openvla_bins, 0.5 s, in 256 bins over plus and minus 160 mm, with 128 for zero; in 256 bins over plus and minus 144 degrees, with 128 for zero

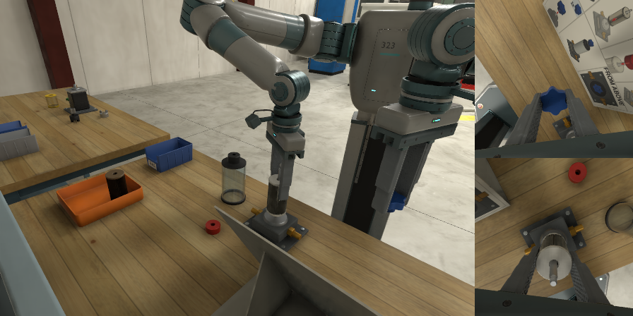R 108 79 718, -2 89 46, -22 -45 86, 52. L 262 72 472, -2 89 46, -90 18 -40, 40. Base. Camera 536, 2 -89 -46

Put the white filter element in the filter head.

128 135 131 128 128 128 155 128 128 128 128 128 128 61 128 128 128
